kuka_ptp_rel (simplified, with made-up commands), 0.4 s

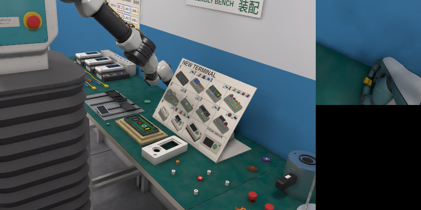R joints -10 48 45 17 -47 94, 148 -760 -6, 0 1 -100, -23 -97 -1, 13, tips 18 27 106, 18 66 108, 6 44 74, -10 40 66, -21 39 59. Torso joints 458. Base. Camera -964 152 625, 75 -53 -41, -56 -83 5

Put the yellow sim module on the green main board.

PTP_REL {A1 0.44, A2 -0.19, A3 -0.63, A4 -0.19, A5 0.29, A6 -0.27}
GRIP(4.1)
SET_index({index_x -0.2, index_y -4.7, index_z 0.1})
